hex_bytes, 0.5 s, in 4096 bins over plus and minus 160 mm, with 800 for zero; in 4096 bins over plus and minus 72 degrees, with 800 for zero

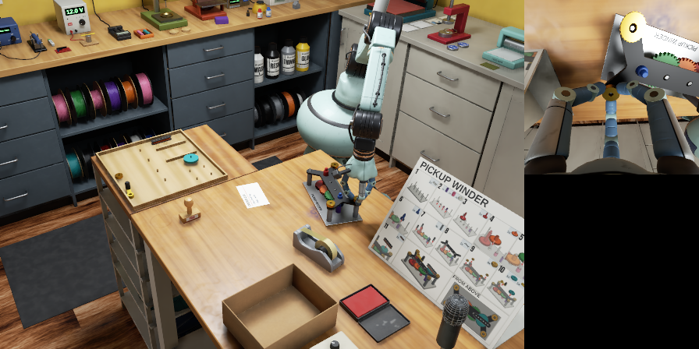R 295 939 1266, 0 100 2, 1 -2 100, 20, tips 0 -19 146, 15 8 145, -17 9 147. Base. Camera 1824, 0 56 83, 100 -1 0

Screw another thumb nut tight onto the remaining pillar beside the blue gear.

800800800800800800CA780075683B8D885C853730896863800800800
